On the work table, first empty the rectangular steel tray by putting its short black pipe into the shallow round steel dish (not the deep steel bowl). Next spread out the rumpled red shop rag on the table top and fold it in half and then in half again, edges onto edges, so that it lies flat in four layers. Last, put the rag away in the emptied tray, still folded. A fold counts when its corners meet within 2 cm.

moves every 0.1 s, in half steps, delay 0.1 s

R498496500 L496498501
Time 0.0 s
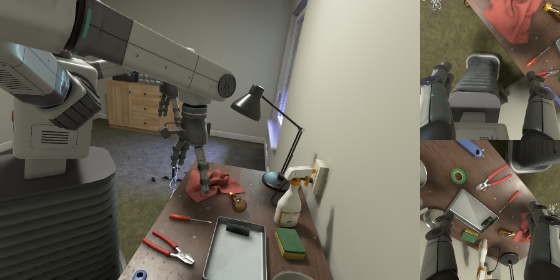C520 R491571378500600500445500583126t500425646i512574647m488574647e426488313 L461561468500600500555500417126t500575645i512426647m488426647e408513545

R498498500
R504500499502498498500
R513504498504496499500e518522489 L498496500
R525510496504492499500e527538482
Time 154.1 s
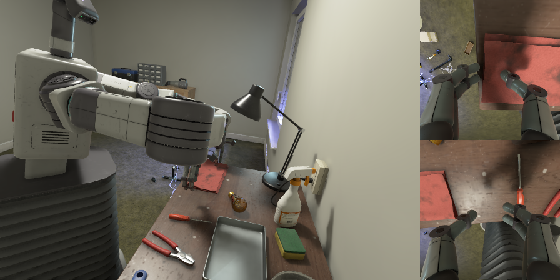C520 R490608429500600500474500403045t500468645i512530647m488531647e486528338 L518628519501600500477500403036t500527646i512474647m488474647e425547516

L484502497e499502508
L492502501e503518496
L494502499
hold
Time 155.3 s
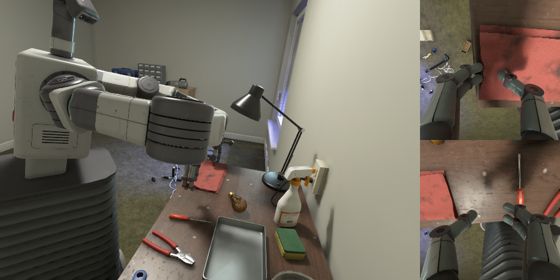C520 R490608429500600500474500403045t500468645i512530647m488531647e486528337 L515629518499600497477497403023t500521645i512480647m488480647e424544520

L493496495t500495500i500505500m500505500
L493496495t500495500i500505500m500505500
L493494493t500495500i500505500m500506500
L493494493t500495500i500505500m500506500
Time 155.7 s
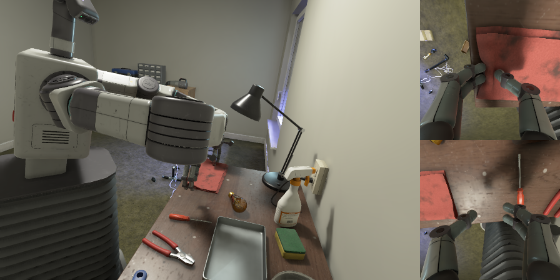C520 R490608429500600500474500403045t500468645i512530647m488531647e486528337 L514629517499600497477497403013t500516646i512485647m488485647e423544521

L493494495t500495500i500505500m500506500
L493496495t500495500i500505500m500506500e498514498
L493496495t500494500i500506500m500507500e499516496
L493498495t500493499i500507499m500508499e501514494
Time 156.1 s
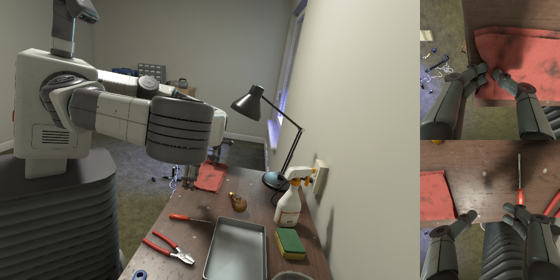C520 R490608429500600500474500403045t500468645i512530647m488531647e486528337 L514628515499600497477497403005t500512647i512489648m488490648e423544522

Lt500498499i500507499m500509498e502510490
Li500508499m500505498
Li500508499
Lt500494498i500504498m500505498
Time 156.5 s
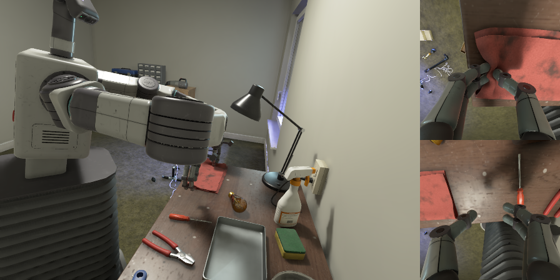C520 R490608429500600500474500403045t500468645i512530647m488531647e486528337 L514628515499600497478497403004t500514647i512493648m488492648e423544522

Lt500483493i500510494m500513494
Lt500473486i500518490m500521490
Lt500467480i500524486m500527485
hold
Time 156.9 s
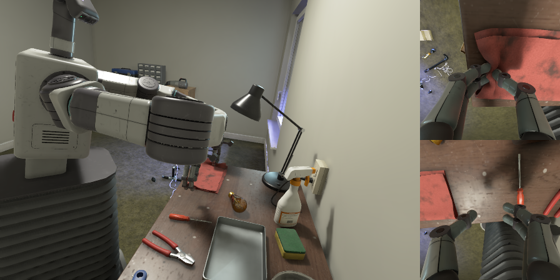C520 R490608429500600500474500403045t500468645i512530647m488531647e486528337 L514628515499600497478497403001t500512647i512494647m488494648e423544522

Li500523487m500525486
hold
L496494501
L496488501
L496478501502500498500
L494468501504500499500
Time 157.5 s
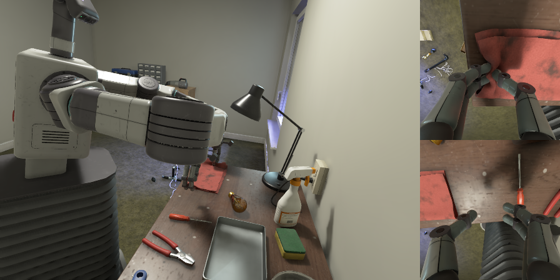C520 R490608429500600500474500403045t500468645i512530647m488531647e486528337 L514628515499600497477497403000t500511646i512495647m488494648e423544522

L496464501504500499500
L496470501
L496476501
L496486501502500500500
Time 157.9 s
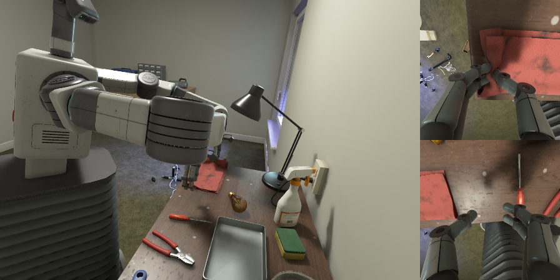C520 R490608429500600500474500403045t500468645i512530647m488531647e486528337 L514621515500600499478499403000t500511646i512495647m488494648e422538525

hold
hold
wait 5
L496498499t500471482i500521488m500524486
L496500497t500484490i500508494m500510493
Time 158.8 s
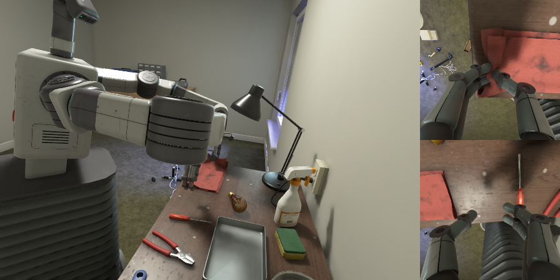C520 R490608429500600500474500403045t500468645i512530647m488531647e486528337 L514621516500600500478500403000t500511646i512495647m488494648e423538524

L496502497t500507498i500487500m500488499
L496504497t500519499i500478500m500479499
L494504499t500522501i500475501m500475500
L494502499
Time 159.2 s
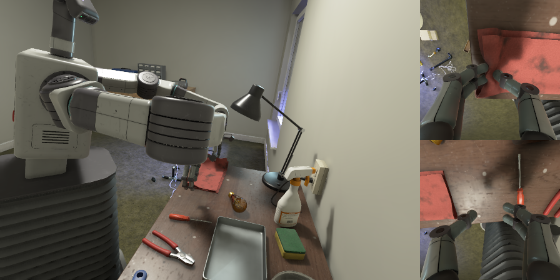C520 R490608429500600500474500403045t500468645i512530647m488531647e486528337 L514622515500600500478500403015t500517644i512485646m488485646e423539524

Lt500506500i500492500m500492500
Li500499500
Lt500499500m500501500
hold
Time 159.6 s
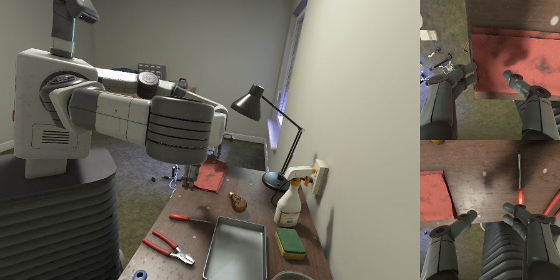C520 R490608429500600500474500403045t500468645i512530647m488531647e486528337 L514622515500600500478500403046t500532645i512469647m488469646e423539524

L496494499
L496488499
L496476499
R496496497 L495468493498500498500
